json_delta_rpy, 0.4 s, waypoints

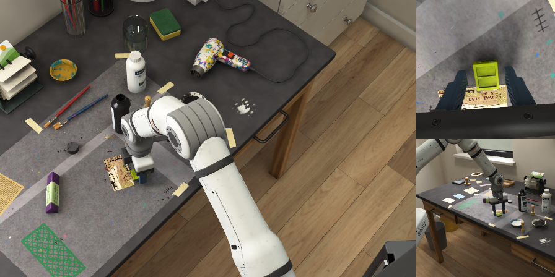R 342 -510 781, 1 0 -100, -27 96 0, 48. Camera 326 415 2415, -9 -53 -84, -100 7 6

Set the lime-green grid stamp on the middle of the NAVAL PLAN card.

{"arm": {"position": {"x": -0.1, "y": 0.6, "z": -3.5}, "rotation": {"roll": 0.0, "pitch": 0.0, "yaw": 0.1}, "grip": 0.40}}
